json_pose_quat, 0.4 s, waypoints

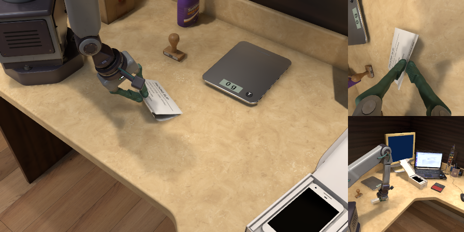R 263 -232 50, 42 17 -89, -82 -35 -46, 1. Camera 269 -914 693, 8 68 -73, 99 -12 -1
{"arm": {"position": [0.263, -0.232, 0.050], "rotation": [0.195, -0.811, 0.536, -0.133], "gripper": 0.001}}

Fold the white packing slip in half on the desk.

{"arm": {"position": [0.257, -0.235, 0.024], "rotation": [0.065, -0.829, 0.553, -0.049], "gripper": 0.000}}
